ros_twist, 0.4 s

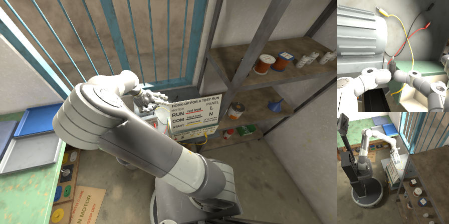R 536 169 184, 9 -37 -93, 20 -90 38, 4, tips 0 -15 158, 30 101 173, 0 12 161, -30 101 174. Base. Camera 12 148 869, 58 -8 -81, -13 -99 0

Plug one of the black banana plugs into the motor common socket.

twist: {linear: {x: -0.214, y: 0.072, z: -0.111}, angular: {x: -0.26, y: -0.08, z: 0.19}}
gripper: {position: 0.000}
thumb: {thumb_x: 0.000, thumb_y: 0.005, thumb_z: -0.005}
index: {index_x: 0.000, index_y: -0.007, index_z: 0.004}
middle: {middle_x: 0.000, middle_y: -0.005, middle_z: -0.008}
ring: {ring_x: 0.000, ring_y: -0.004, ring_z: 0.002}
cmd_vel: {linear: {x: 0.000, y: 0.000}, angular: {z: 0.000}}
